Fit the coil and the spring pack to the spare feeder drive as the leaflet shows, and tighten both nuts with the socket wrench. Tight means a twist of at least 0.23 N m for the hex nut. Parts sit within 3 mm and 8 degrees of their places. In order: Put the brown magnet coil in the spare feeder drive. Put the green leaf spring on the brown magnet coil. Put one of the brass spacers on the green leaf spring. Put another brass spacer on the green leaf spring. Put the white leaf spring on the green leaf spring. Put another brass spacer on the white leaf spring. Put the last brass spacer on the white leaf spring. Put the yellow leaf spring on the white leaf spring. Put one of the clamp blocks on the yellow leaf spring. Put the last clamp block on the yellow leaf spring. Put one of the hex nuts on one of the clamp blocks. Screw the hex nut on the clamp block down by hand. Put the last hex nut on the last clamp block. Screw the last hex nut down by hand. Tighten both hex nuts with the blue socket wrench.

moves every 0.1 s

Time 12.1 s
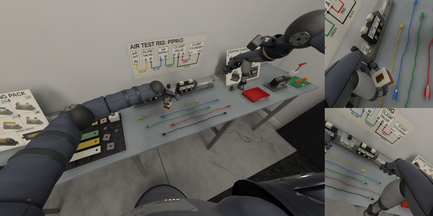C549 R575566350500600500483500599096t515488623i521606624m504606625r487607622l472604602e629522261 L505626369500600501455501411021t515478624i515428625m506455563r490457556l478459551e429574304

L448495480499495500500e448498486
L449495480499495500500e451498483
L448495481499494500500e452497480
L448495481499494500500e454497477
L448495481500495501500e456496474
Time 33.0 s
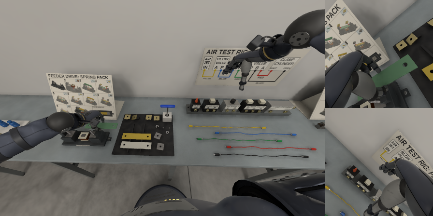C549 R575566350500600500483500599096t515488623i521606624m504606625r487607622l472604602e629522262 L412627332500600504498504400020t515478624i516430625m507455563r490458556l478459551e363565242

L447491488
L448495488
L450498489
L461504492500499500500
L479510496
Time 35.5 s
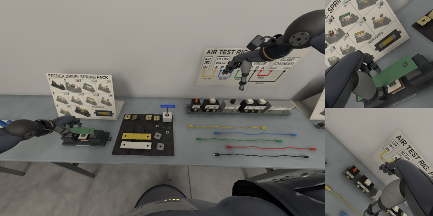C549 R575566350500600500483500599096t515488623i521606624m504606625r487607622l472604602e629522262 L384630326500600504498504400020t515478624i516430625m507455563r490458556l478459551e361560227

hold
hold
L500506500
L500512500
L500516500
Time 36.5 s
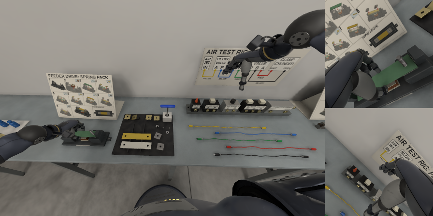C549 R575566350500600500483500599096t515488623i521606624m504606625r487607622l472604602e629522262 L384639326500600504499504400021t515478625i515429625m507455563r490457556l478459551e361562229

Lt500502500i501498500r500501500
Lt500503500i500497500
Lt500504500i500496500
Lt500506500i500494500m500501505r500500503l500500503
Li500495500m500502507r500501504l500501503
Lm500502508r500501507l501502506
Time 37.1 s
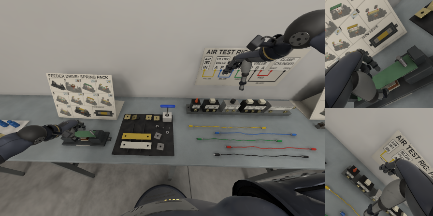C549 R575566350500600500483500599096t515488623i521606624m504606625r487607622l472604602e629522262 L384639326500600504498504400030t515485625i515422625m507457567r490459559l478459553e361562229

Lm500500506l500501504
Lm500499504r500500504l500500503
Lm500499503l500500502
Lr500500502
hold
Ll500500501
hold
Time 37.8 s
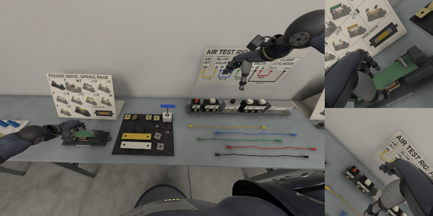C549 R575566350500600500483500599096t515488623i521606624m504606625r487607622l472604602e629522262 L384639326500600504498504400032t515486624i515421625m506457574r490459565l478460558e361562229

L500494500
L501487500
L507481504l501501501
L516478510e500497509
L526477517e501499519
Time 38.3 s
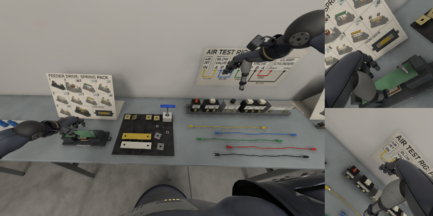C549 R575566350500600500483500599096t515488623i521606624m504606625r487607622l472604602e629522262 L388632328500600504498504400032t515486624i515421625m506457574r490459566l479461560e361561230

L533478523
L539487525
L540497526
L540507526
L540513526
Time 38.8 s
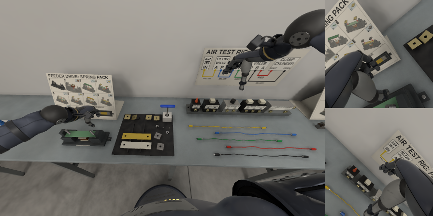C549 R575566350500600500483500599096t515488623i521606624m504606625r487607622l472604602e629522262 L405627340500600503498503400032t515486624i515421625m506457574r490459566l479461560e364566247

L540515526
L540515527
L539515529500501500500e523514540
L538516529e526513539
L534514529e526512534
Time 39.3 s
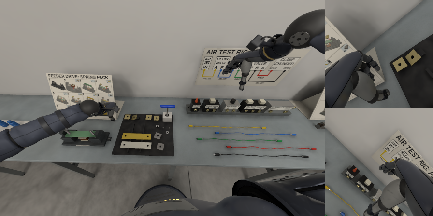C549 R575566350500600500483500599096t515488623i521606624m504606625r487607622l472604602e629522262 L429636356500600503498503400032t515486624i515421625m506457574r490459566l479461560e376575269

L530514526
L519513517501500500500
L509513507
L502508502
hold
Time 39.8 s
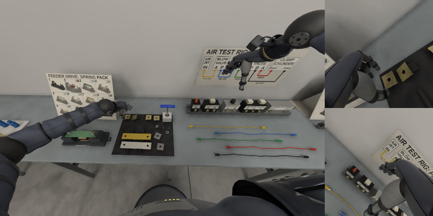C549 R575567350500600500483500599096t515488623i521606624m504606625r487607622l472604602e629522262 L438643364500600503498503400032t515486624i515421625m506457574r490459566l479461560e384580278

hold
hold
L500505500
L500511501
L499515501
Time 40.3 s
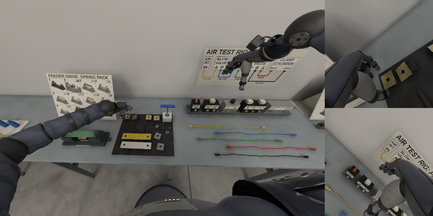C549 R575567350500600500483500599096t515488623i521606624m504606625r487607622l472604602e629522262 L438645364500600504497504400032t515486624i515421625m506457574r490459566l479461560e385581278

L499516500
L500513500
L500509500
L500504500
hold
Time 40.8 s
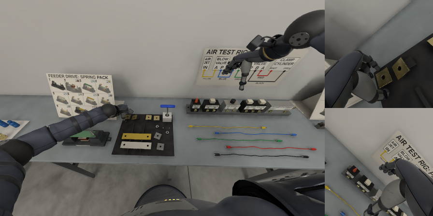C549 R575567350500600500483500599096t515488623i521606624m504606625r487607622l472604602e629522262 L437651364500600503498503400032t515486624i515421625m506457574r490459566l479461560e386584278

L500500500
Lt500495500i499505500
hold
Lt500495500i500505500
Lt500495500i500506500
Lt500496500i500506500
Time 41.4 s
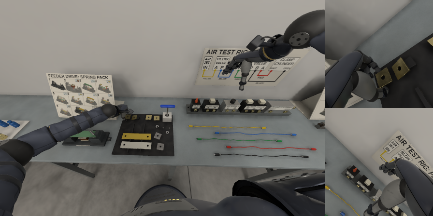C549 R575567350500600500483500599096t515488623i521606624m504606625r487607622l472604602e629522262 L438651364500600504498504400024t515481625i515427626m507457574r490459566l479461560e386584278

Lt500496500i500506500
Lt500499500i500502500
Lt500494499i501506499m500500499r500500499l500500499
Lt501490498i502510498m500500497r500500497l500500497
Lt501488497i502512497l501500497
Lm500500497r500500497
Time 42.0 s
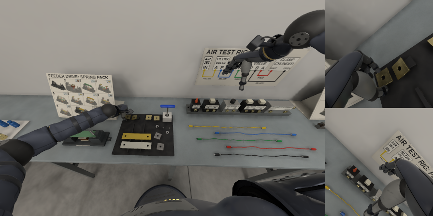C549 R575567350500600500483500599096t515488623i521606624m504606625r487607622l472604602e629522262 L438651364500600504498504400020t515478624i515430626m507457572r490460563l479461557e386584278

Lt501487498i501513497m500500497r500500497l501499497
Lt501487498m500500497
Lm500500497r500500497
Lm500500497r500500497l500500498
hold
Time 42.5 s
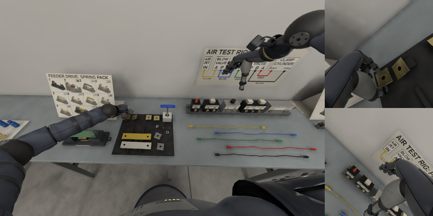C549 R575567350500600500483500599096t515488623i521606624m504606625r487607622l472604602e629522262 L438651364500600504498504400020t515478624i515430625m507457567r491460560l479460554e386584278

Lm500500497r500499497l500500498
L500496500
L500489498
L496483491m500499498r499499499l500499499
L490482480e482487486
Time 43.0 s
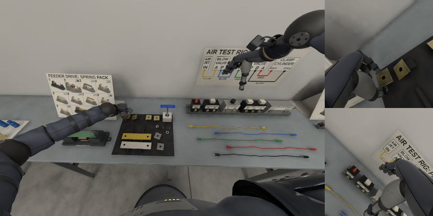C549 R575567350500600500483500599096t515488623i521606624m504606625r487607622l472604602e629522261 L437647363500600504497504400020t515478625i515430625m507456564r490459557l479460552e384582276

L480484472
L469485471m500499499r500499499l500499499
L459487474
L455488477
L453488479
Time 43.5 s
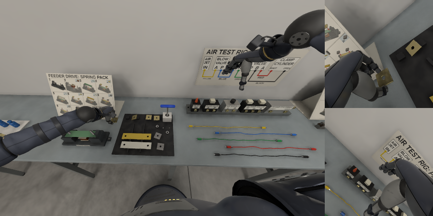C549 R575566350500600500483500599096t515488623i521606624m504606625r487607622l472604602e629522262 L420639349500600504498504400021t515478625i515430625m507455562r490457556l478459551e371574260

L453487481
L454487481e484480465
L454487480e487479467
L453487480499500499500
L453487480
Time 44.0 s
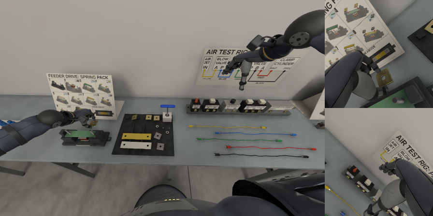C549 R575567350500600500483500599096t515488623i521606624m504606625r487607622l472604602e629522262 L397633340500600504497504400021t515478625i515430625m507455562r490457556l478459551e362564241

L453488481
L453488480
L455488481
L458488482
L468495486
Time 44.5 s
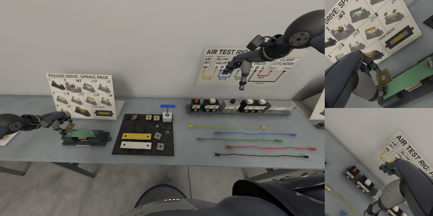C549 R575566350500600500483500599096t515488623i521606624m504606625r487607622l472604602e629522262 L372626329501600503498503400021t515478625i515430625m507455562r490457556l478459551e360558226

L483505493
L494509498
hold
hold
hold
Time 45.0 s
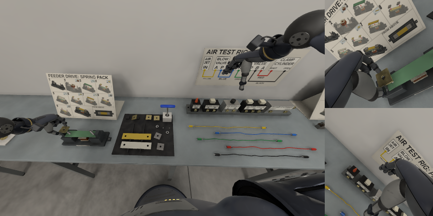C549 R575567350500600500483500599096t515488623i521606624m504606625r487607622l472604602e629522261 L365628326501600503497503400021t515478625i515430625m507455562r490457556l478459551e361558224

L501501500500500499500
L501502501
L500503501
L500504501
L500504500
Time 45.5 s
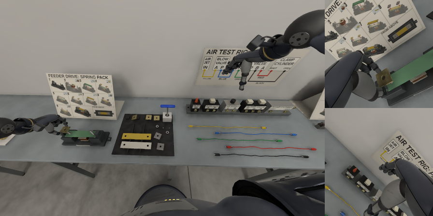C549 R575566350500600500483500599096t515488623i521606624m504606625r487607622l472604602e629522262 L366629327502600503497503400021t515478625i515430625m507455562r490457556l478459551e360558225

L500503500501500500500
hold
hold
hold
L500505500
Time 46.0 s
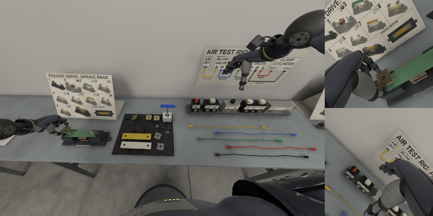C549 R575566350500600500483500599096t515488623i521606624m504606625r487607622l472604602e629522262 L366630327502600504497504400021t515478625i515430625m507455562r490457556l478459551e361558225

L500511499
L500515500
L500516500
L500514500
L500510500t500490498i501509498
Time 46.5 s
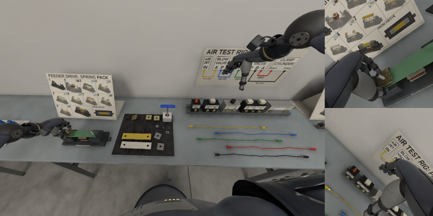C549 R575566350500600500483500599096t515488623i521606624m504606625r487607622l472604602e629522262 L366637327502600504497504400021t515478625i515430625m507455562r490457556l478459551e361560227

L501505500t500497500i500503500
Lt500501500i500499500
Lt500502500i500498500
L500501500t500503500i500497500
Lt500504500i500496500
